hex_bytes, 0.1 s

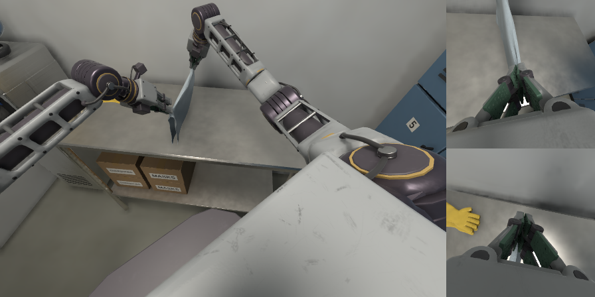R -126 400 821, -30 85 44, 91 39 -12, 2. L -188 393 508, 37 73 57, 92 -38 -12, 1. Camera 1371, 0 77 63, 100 0 0

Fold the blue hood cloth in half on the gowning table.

8008828038037FA805FFF7CE83A83B7F37FA7F3FCC
